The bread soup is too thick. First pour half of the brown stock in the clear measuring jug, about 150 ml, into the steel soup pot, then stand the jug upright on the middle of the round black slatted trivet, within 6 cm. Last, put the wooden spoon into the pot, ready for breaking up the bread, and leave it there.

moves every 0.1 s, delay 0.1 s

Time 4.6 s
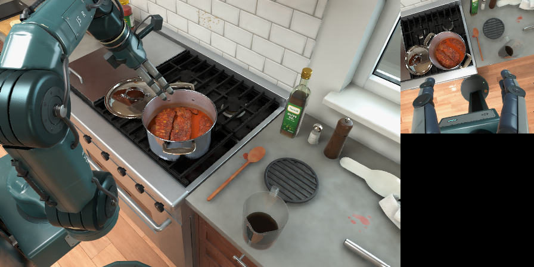C548 R474607390533590529558505419106t500436622i510562623m490562623e449563317

hold
Rt500497499i500503499m500503499
Rt500489494i500512494m500512494
Rt500479486i500522486m500522486
Rt500475481i500526481m500526481
Rt500480483i500520483m500520483
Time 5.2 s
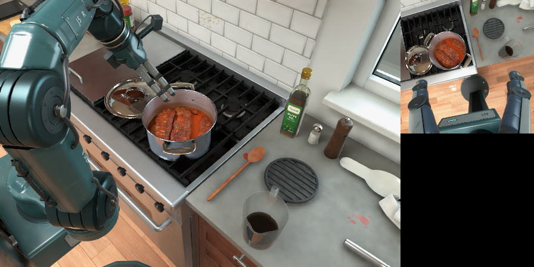C548 R474607390533590529558505419106t500414607i510586609m490586609e449563317

hold
hold
hold
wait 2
R503503501498498499500
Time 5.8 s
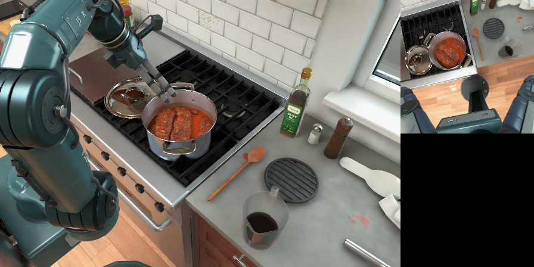C548 R474607390533590529559504419106t500407600i510591604m490591604e449563317

R507507501494495497500
R510511501490493494500i500503497m500503497
R514515501487490492500
R518518501483486492500
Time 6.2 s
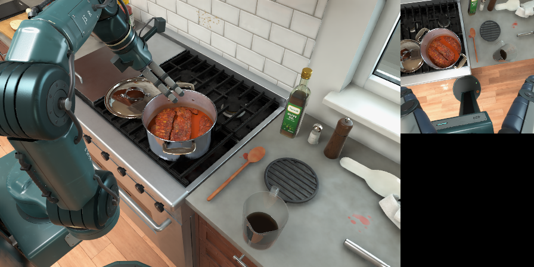C548 R479613390538591518569485429106t500407600i510593602m490593602e450562322

R522522500478483491500
R525525499474480490500
R527527497470477491500
R529528495466474493500
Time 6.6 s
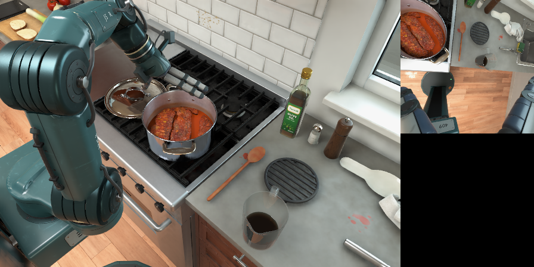C548 R489623389547588497581456461106t500407600i510593601m490593601e453563335

R530528494462471495500
R531529492459469498500
R531529490455468501500
R530529488452467504500
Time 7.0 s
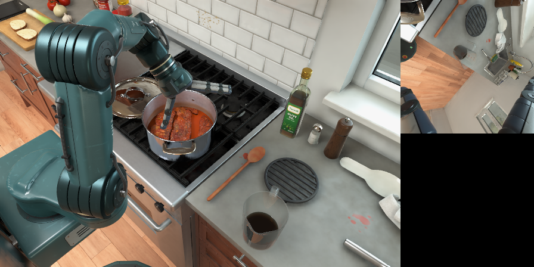C548 R504636385558576469581451532106t500407600i510593601m490593601e459567352

R530529488449467508500
R528528488447468512500
R526527487445469516500
R524527487444470520500e518526540
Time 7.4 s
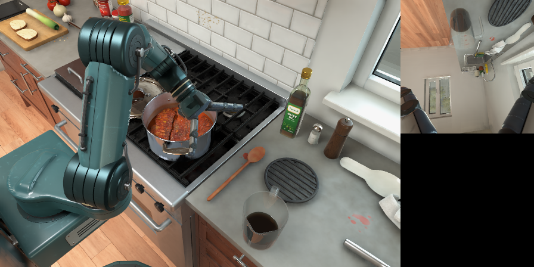C548 R517648380567552447553515583106t500407600i510593601m490593601e466577371

R522527488443471523500e518526539
R518527488443473525500
R515527488444475526500
R512527488445477527500
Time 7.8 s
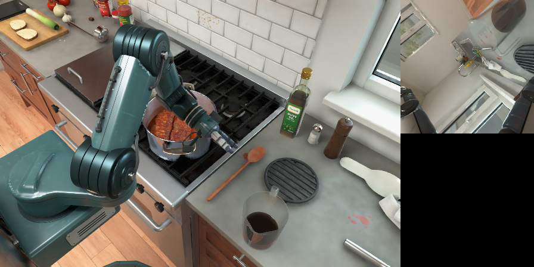C548 R526660375576529442502589546106t500407600i510593601m490593601e474590387

R509528488447480527500
R506528489450482527500
R503528489452483527500e511531519
R501527489455485525500e511530517
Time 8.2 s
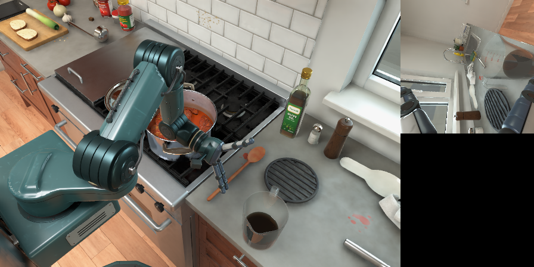C548 R529672370583517447461586466106t500407600i510593601m490593601e480605396

R498525490460487523500e509529514
R496523490464488521500
R496521490468489520500
R495519490472491517500
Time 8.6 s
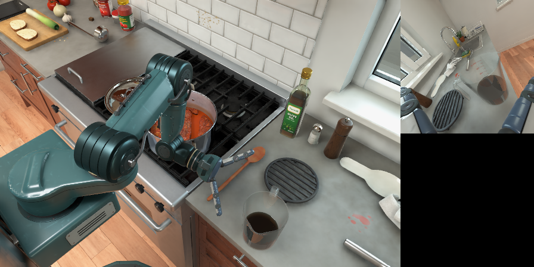C548 R528683367587516454452537421106t500407600i510593601m490593601e483617401

R495516491477492514500
R495512493482494511500
R496508495487496508500e502508503
R497505497492497506500e503505503
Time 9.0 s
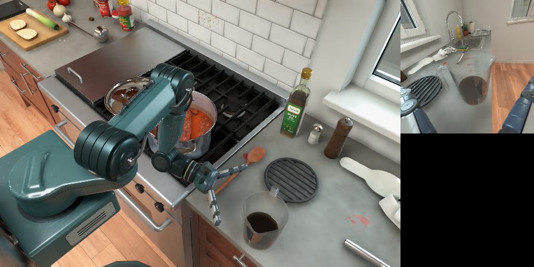C548 R526689364589518458456503410106t500407600i510593601m490593601e484623402

R499502498
hold
hold
hold
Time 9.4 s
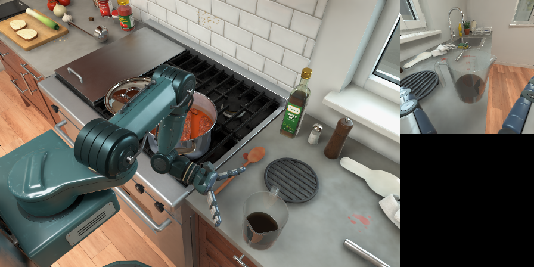C548 R526689364589519458457500410106t500407600i510593601m490593601e484624402

hold
hold
R499499498
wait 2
R500501498i500499501m500499501
R503507496t500509508i500490508m500490508
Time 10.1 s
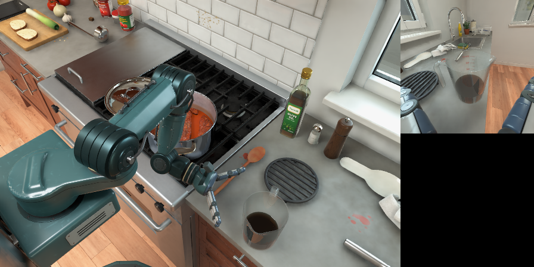C548 R526689363589519458457500410106t500407600i510593601m490593601e484624402

R508515493t500511510i500487510m500487510
R514524490t500509507i500487509m500487509
R519529488i500488509m500488509
R522528487t500499498i500495504m500495504
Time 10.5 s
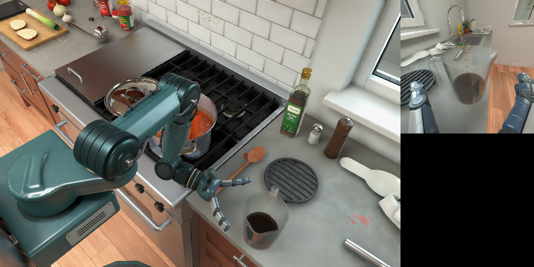C548 R532699360589519458457500410106t500420612i510577614m490577614e490633395

R522523487t500504503i500495504m500495504
R519516489i500496502m500496502
R514510492t500505504
R510506495
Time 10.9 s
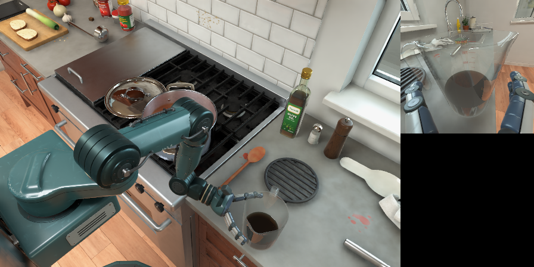C548 R541707355589519458457500410106t500423614i510572618m490572618e496639385

R507504496t500506503i500496502m500496502
R503502497t500503502i500501500m500501500
Rt500506503i500498501m500498501
Rt500501501i500501500m500501500
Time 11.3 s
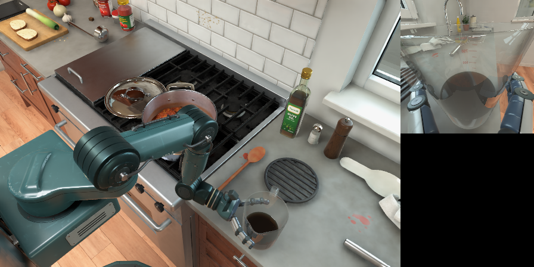C548 R543708354589519458457500410106t500428617i510571618m490571618e497640383

hold
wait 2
Rt500506504i500493504m500493504
hold
Rt500506504i500493504m500493504
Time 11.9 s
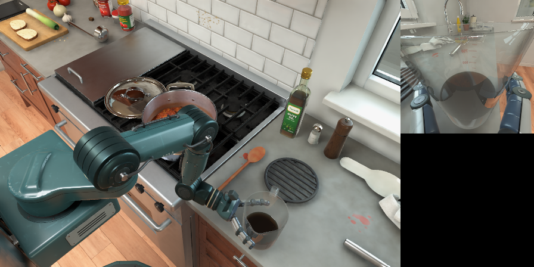C548 R543708354589519458457500410106t500432620i510567621m490567621e497640383

Rt500506502i500499500m500494502
Rt500501500i500499500m500494501
Rt500502501i500496502m500499501
Rt500515505i500484506m500488504
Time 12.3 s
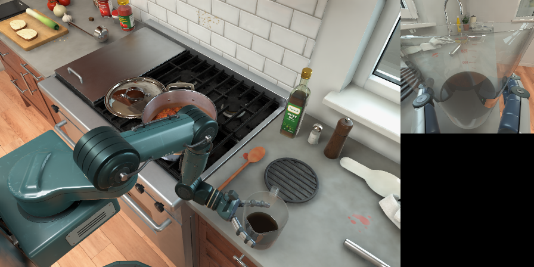C548 R543708354589519458457500410106t500435621i510567621m490563622e497640383

Rt500532507i500473508m500476507
Rt500544505i500464507m500466506
Ri500463507m500466506
Rm500465505
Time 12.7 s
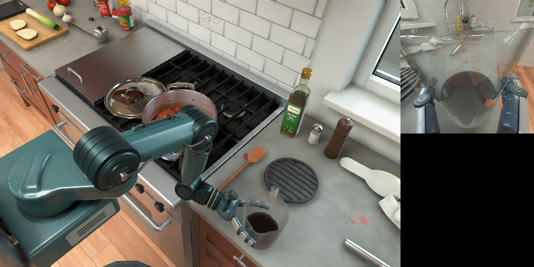C548 R542708354589519458457500410106t500441624i510565622m490562623e497640383

hold
Rt500538503i500462507
hold
hold
R500492500
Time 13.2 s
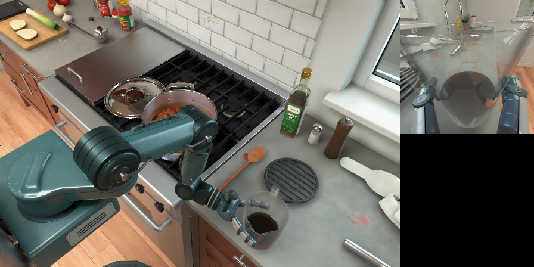C548 R543708354589519458457500410106t500441623i510565622m490561624e497640383

R499482501
R496470506
R493460513500499499500
R488459524500497499500
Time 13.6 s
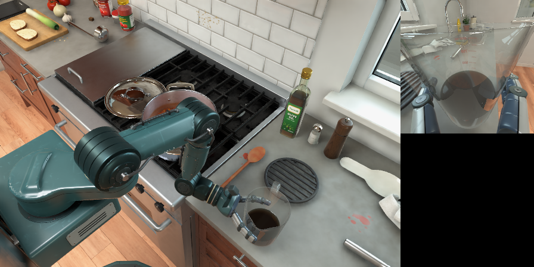C548 R541697357589520459458500409106t500441623i510565622m490561624e497629387

R483462534500497500500
R481466540500497499500
R480469542499497499500
R480470542499496499500
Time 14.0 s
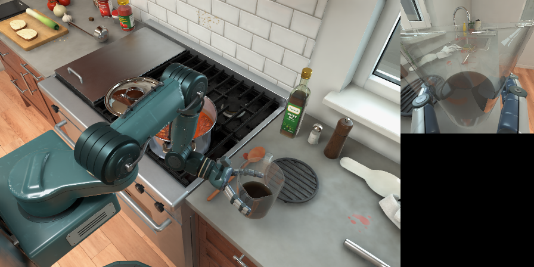C548 R535683372591520463462500407106t500441623i510565622m490561624e486613400

R480471542500496499500
R480472541500496499500
R481473542500496500500
R481474543501496500500
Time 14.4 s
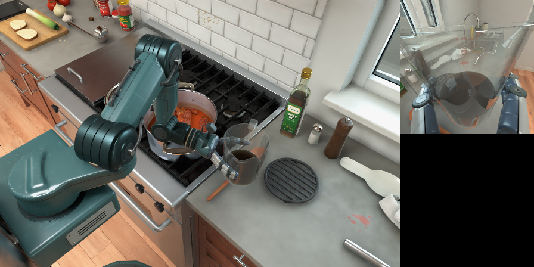C548 R525670393593520470469500405106t500441623i510565622m490561624e471601409

R480477543502496499500
R479483545504496498500
R479488547506496497500
R478492548508495497500
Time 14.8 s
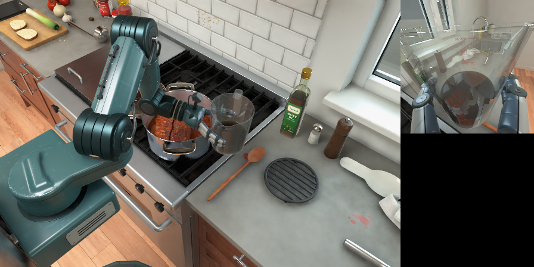C548 R517663411595519475474504404106t500441623i510565622m490561624e459595414

R478494547510495497500
R478495546511495497500
R479495547512495497500
R478497547513495497500
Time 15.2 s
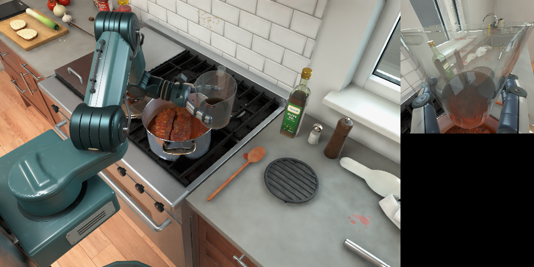C548 R507661434597518485481520404106t500441623i510565622m490561624e449597420

R478498547513495497500
R478499547514495497500
R478501547515495497500
R478502547515495498500t500537504i500462506m500464505
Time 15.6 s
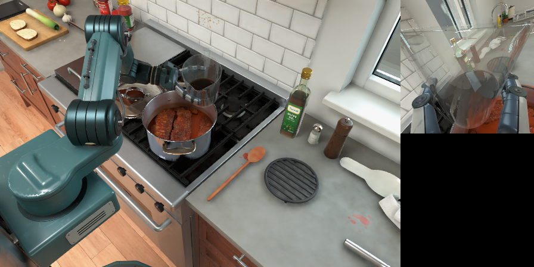C548 R497660456599516495488540409106t500441623i510565622m490561624e441605426

R479503547516495498500
R479504546517494498500
R480505544516494498500
R484504535513496498500
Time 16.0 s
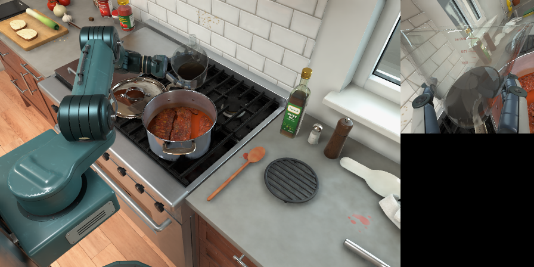C548 R487663477599514505496561421106t500441623i510564622m490561624e433617432

R489503523509497499500
R495501510505498499500
hold
hold
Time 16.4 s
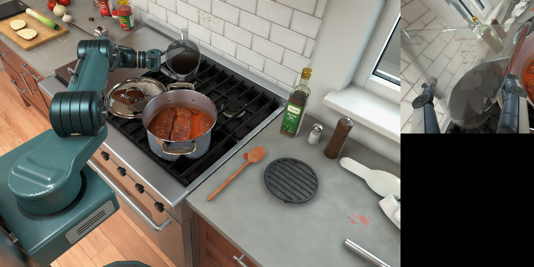C548 R483665487599511509499569428106t500441623i510564622m490561624e430624433

hold
hold
hold
R499497498
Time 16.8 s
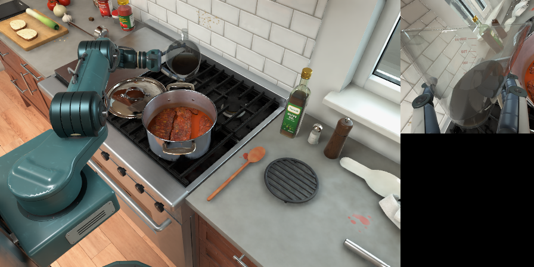C548 R484664487599511510499569428106t500441623i510564622m490561624e430624433

R499497497
hold
hold
hold
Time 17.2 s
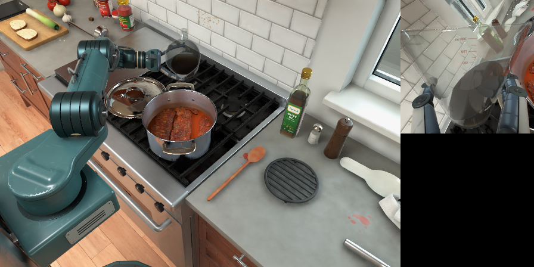C548 R483664487599511510499569428106t500441623i510564622m490561624e430624433

R499500496503501499500
R498502494506502498500
R498503492509502499500
R499503490513501499500
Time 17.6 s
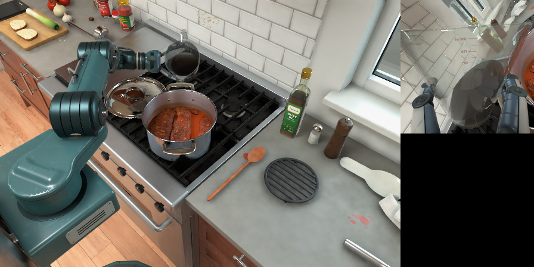C548 R483665486599509508499573432106t500441623i510564622m490561624e430626433

R500501489515500499500e504504494
R500499489514500499500e503503496
R500498491513500499500
R499496494512500499500
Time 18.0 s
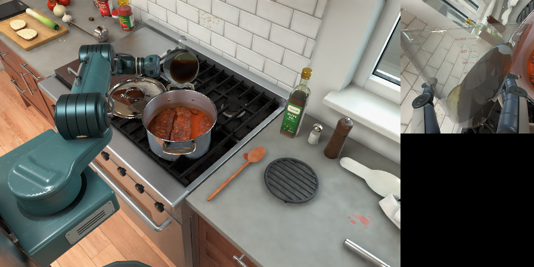C548 R483667482599506510499586449106t500441623i510564622m490561624e431626431

R499496495510501499500
R500496495509500499500
R500496496508500500500
R500496495506500500500
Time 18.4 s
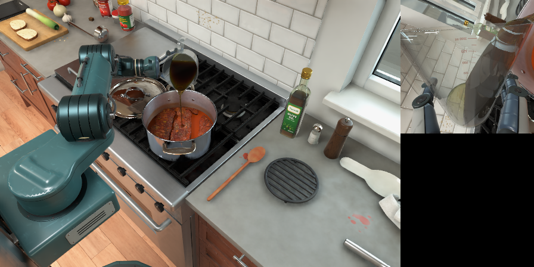C548 R482665481599504511501593463106t500441623i510564622m490561624e432625431

R500496496505500499500
R500496497504500499500
R500497497
hold
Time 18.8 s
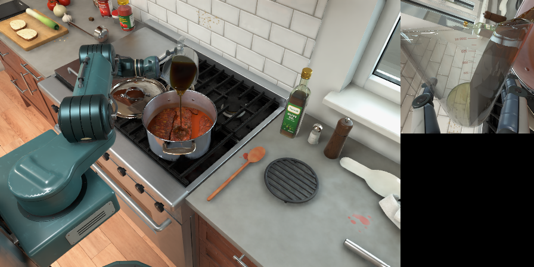C548 R482665480599502511501595469106t500441623i510564622m490561624e432625430

hold
Rt500536504i500461506m500463505
hold
hold
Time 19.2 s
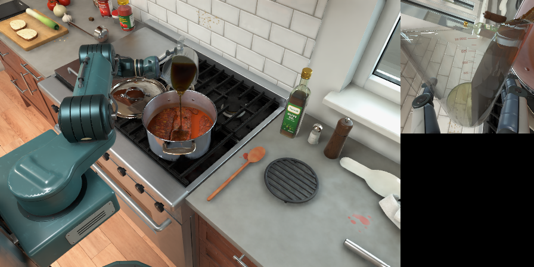C548 R482665480599502511501595469106t500441623i510564622m490561624e432625430

hold
hold
hold
hold
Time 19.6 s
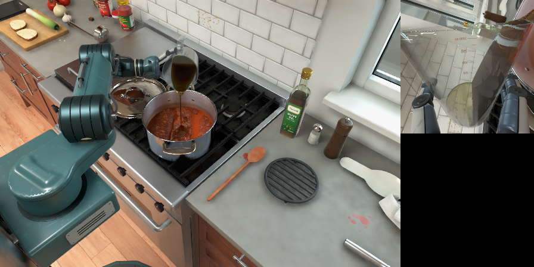C548 R482665480599502511501595469106t500441623i510564622m490561624e432625430

hold
hold
R500500499498500500500
R500501500494500501500
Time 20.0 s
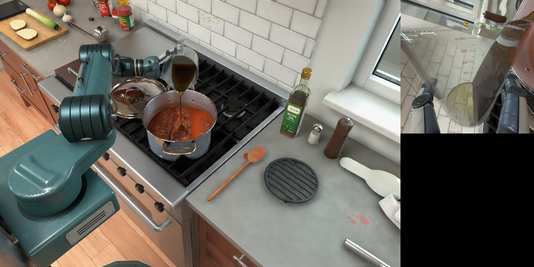C548 R482665480599503511501595469106t500441623i510564622m490561624e432625430

R500502501490500501500
R500502502487500501500
R500501503484500501500
R500499505483500501500
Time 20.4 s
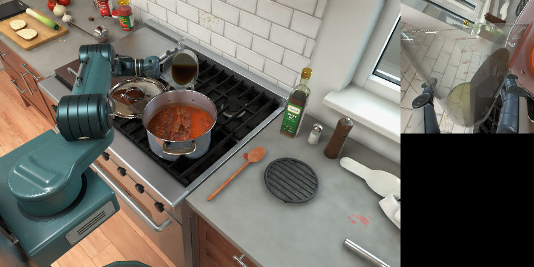C548 R482666482599506510499588453106t500441623i510564622m490561624e431626432

R501497507483500501500
R501495507484500501500
R500494504487500501500
R500495501492499500500
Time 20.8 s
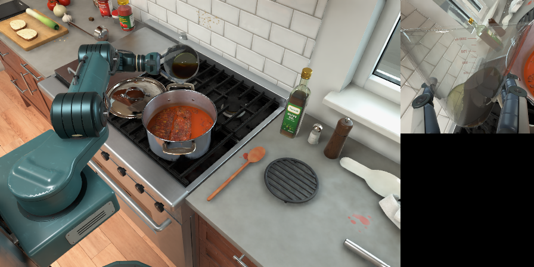C548 R483665486599510507498572430106t500441623i510564622m490561624e430627433

R500496499496499500500
hold
hold
hold
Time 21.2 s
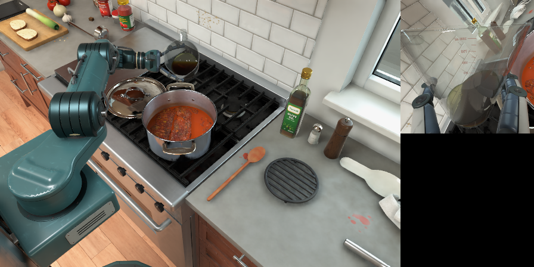C548 R483665486599510507498569427106t500441623i510564622m490561624e430626434

hold
hold
hold
hold
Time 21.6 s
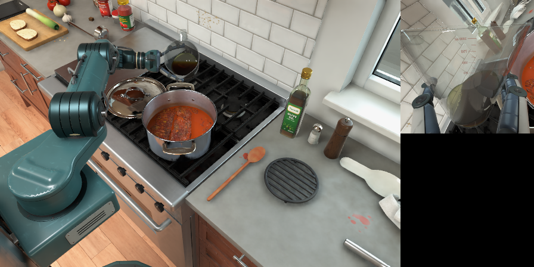C548 R483665486599510507498569428106t500441623i510564622m490561624e430626433

hold
hold
hold
hold
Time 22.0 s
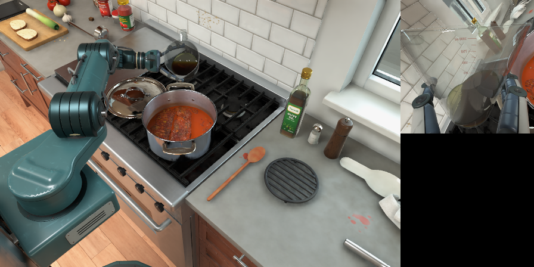C548 R483665486599510507498569428106t500441623i510564622m490561624e430626433

hold
hold
hold
hold
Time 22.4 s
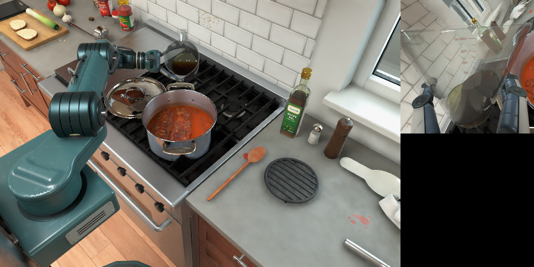C548 R483665486599510507498569428106t500441623i510564622m490561624e430626433

Rt500535504i500461506m500462505
hold
hold
hold
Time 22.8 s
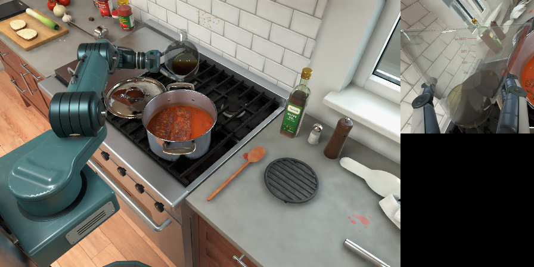C548 R483665486599510507498569428106t500440623i510563623m490560624e430626433

hold
hold
hold
hold
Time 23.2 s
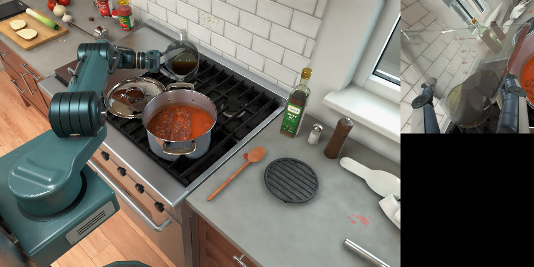C548 R483665486599510507498569428106t500440623i510563623m490560624e430626433

hold
hold
hold
hold
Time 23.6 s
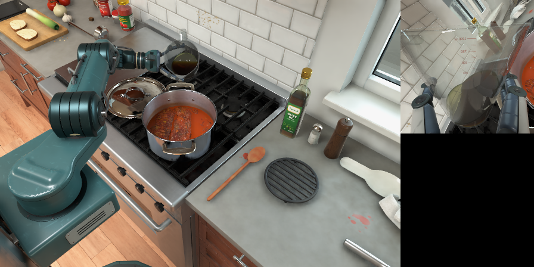C548 R483665486599510507498569428106t500440623i510563623m490560624e430626433

hold
hold
hold
hold
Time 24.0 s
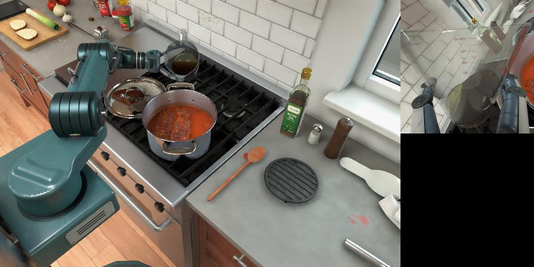C548 R483665486599510507498569428106t500440623i510563623m490560624e430626433

hold
hold
hold
hold
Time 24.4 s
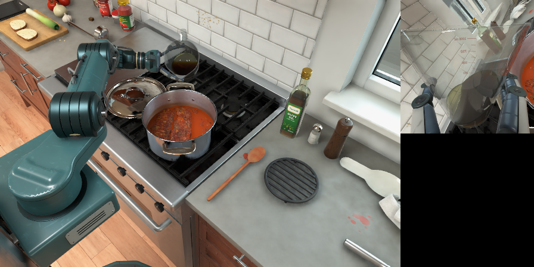C548 R483665486599510507498569428106t500440623i510563623m490560624e430626433

hold
hold
hold
hold
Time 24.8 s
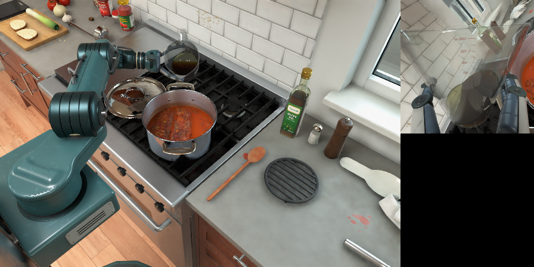C548 R483665486599510507498569428106t500440623i510563623m490560624e430626433

hold
hold
hold
hold
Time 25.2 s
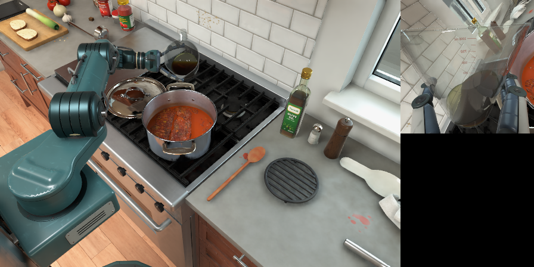C548 R483665486599510507498569428106t500440623i510563623m490560624e430626433

hold
hold
hold
hold
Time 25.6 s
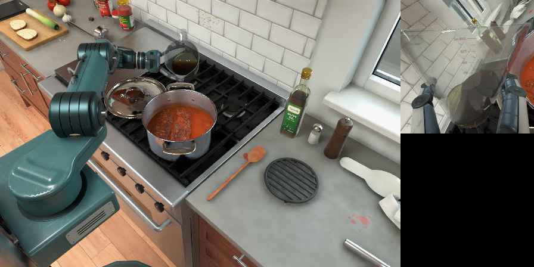C548 R483665486599510507498569428106t500440623i510563623m490560624e430626433

hold
hold
hold
hold
